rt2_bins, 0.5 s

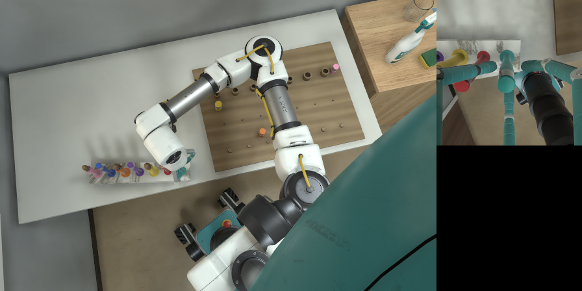R 341 -28 143, 2 -3 -100, -92 -40 -1, 40, tips 0 -27 200, 23 13 199, -23 13 200. Base. Camera 91 1 1212, 20 -16 -97, -62 -79 0

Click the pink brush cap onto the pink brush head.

0 128 128 145 128 128 128 197 128 128 128 128 128 128 128 128 128 128 128 128
